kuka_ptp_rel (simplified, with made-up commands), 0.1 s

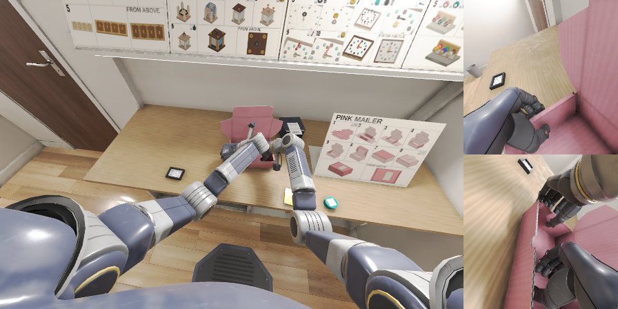R joints -5 35 0 55 35 -68 -83, 593 -61 799, 23 -2 -97, 23 97 3, 23, tips 15 27 124, 22 65 125, 4 66 125, -13 66 122, -27 69 109. L joints -25 43 -13 45 -31 -96 129, 580 79 820, 30 1 -95, 1 -100 -1, 9, tips 18 -38 121, 24 -63 125, 5 -61 123, -12 -59 121, -28 -62 110. Torso joints 619. Base. Camera 105 10 1471, 59 8 -81, 14 -99 0

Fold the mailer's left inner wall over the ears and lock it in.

R: PTP_REL {A1 0.00, A2 0.00, A3 0.00, A4 0.06, A5 -0.02, A6 -0.05, A7 0.04}
R: GRIP(28.0)
R: SET_thumb({thumb_x -0.4, thumb_y 1.1, thumb_z 0.1})
L: PTP_REL {A1 0.63, A2 0.71, A3 -0.96, A4 2.56, A5 1.58, A6 -2.05, A7 -1.00}
L: GRIP(31.9)
L: SET_thumb({thumb_x -1.1, thumb_y 8.7, thumb_z 1.4})
L: SET_index({index_x -0.3, index_y -5.6, index_z 0.6})
L: SET_middle({middle_x 0.0, middle_y -5.6, middle_z 1.0})
L: SET_ring({ring_x 0.1, ring_y -5.8, ring_z 0.0})
L: SET_little({little_x 0.0, little_y -5.7, little_z 0.0})
